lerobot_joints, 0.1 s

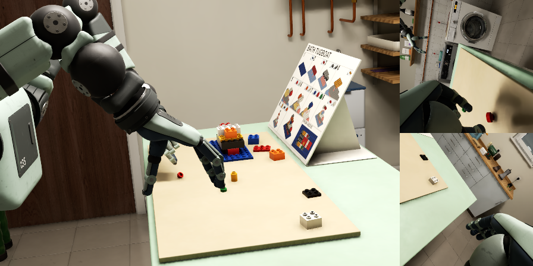R joints 158 69 53 103 76 -15 -68, 463 -371 213, 0 0 -100, 98 21 0, 81, tips 13 -10 103, 18 89 104, 3 89 105, -11 90 102. L joints 153 29 -22 128 -41 -16 -117, 422 213 60, 45 -14 -88, -2 99 -16, 13, tips 13 -21 104, 13 -58 105, 5 -36 62, -8 -34 55. Torso joints 603. Base. Camera 496 -1109 490, 0 96 -27, 100 -2 -8
{"right_j1.pos": 157.6, "right_j2.pos": 69.0, "right_j3.pos": 53.1, "right_j4.pos": 102.8, "right_j5.pos": 76.5, "right_j6.pos": -15.0, "right_j7.pos": -67.8, "right_grip.pos": 100, "right_thumb_x.pos": 12.6, "right_thumb_y.pos": -10.3, "right_thumb_z.pos": 103.3, "right_index_x.pos": 17.7, "right_index_y.pos": 89.0, "right_index_z.pos": 104.3, "right_middle_x.pos": 3.3, "right_middle_y.pos": 89.5, "right_middle_z.pos": 105.3, "right_ring_x.pos": -10.5, "right_ring_y.pos": 89.9, "right_ring_z.pos": 102.2, "left_j1.pos": 152.8, "left_j2.pos": 29.1, "left_j3.pos": -22.3, "left_j4.pos": 127.9, "left_j5.pos": -41.2, "left_j6.pos": -16.2, "left_j7.pos": -117.4, "left_grip.pos": 17, "left_thumb_x.pos": 13.0, "left_thumb_y.pos": -20.8, "left_thumb_z.pos": 104.0, "left_index_x.pos": 13.1, "left_index_y.pos": -57.7, "left_index_z.pos": 104.7, "left_middle_x.pos": 5.2, "left_middle_y.pos": -36.2, "left_middle_z.pos": 61.6, "left_ring_x.pos": -8.1, "left_ring_y.pos": -33.8, "left_ring_z.pos": 54.6, "t1.pos": 603.1, "forward.pos": 0.0, "left.pos": 0.0, "turn_left.pos": 0.0}

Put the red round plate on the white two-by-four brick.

{"right_j1.pos": 157.5, "right_j2.pos": 68.9, "right_j3.pos": 53.1, "right_j4.pos": 102.8, "right_j5.pos": 76.5, "right_j6.pos": -15.0, "right_j7.pos": -67.8, "right_grip.pos": 100, "right_thumb_x.pos": 12.5, "right_thumb_y.pos": -10.2, "right_thumb_z.pos": 103.3, "right_index_x.pos": 17.8, "right_index_y.pos": 89.0, "right_index_z.pos": 104.3, "right_middle_x.pos": 3.3, "right_middle_y.pos": 89.5, "right_middle_z.pos": 105.3, "right_ring_x.pos": -10.6, "right_ring_y.pos": 89.9, "right_ring_z.pos": 102.2, "left_j1.pos": 151.4, "left_j2.pos": 30.3, "left_j3.pos": -23.1, "left_j4.pos": 126.3, "left_j5.pos": -43.4, "left_j6.pos": -20.4, "left_j7.pos": -126.3, "left_grip.pos": 16, "left_thumb_x.pos": 13.0, "left_thumb_y.pos": -20.6, "left_thumb_z.pos": 104.4, "left_index_x.pos": 12.7, "left_index_y.pos": -59.0, "left_index_z.pos": 105.0, "left_middle_x.pos": 5.7, "left_middle_y.pos": -36.2, "left_middle_z.pos": 61.6, "left_ring_x.pos": -8.1, "left_ring_y.pos": -33.4, "left_ring_z.pos": 54.8, "t1.pos": 603.1, "forward.pos": 0.0, "left.pos": 0.0, "turn_left.pos": 0.0}
